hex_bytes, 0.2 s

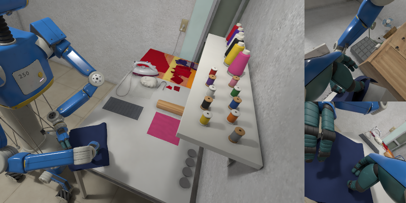R -181 901 479, 0 100 0, 20 0 98, 27, tips 15 26 124, 21 67 125, 4 68 125. L -306 883 472, 44 71 -55, -44 71 55, 47, tips 15 -18 124, 21 -79 125, 4 -80 125. Base. Camera 917, 11 68 73, 99 -16 0

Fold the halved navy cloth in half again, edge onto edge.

7BF814801800800800C9A8028557F38007C87F28007E27F87FD7F17FC8008008004D47F58147F5800800800800800800800800800
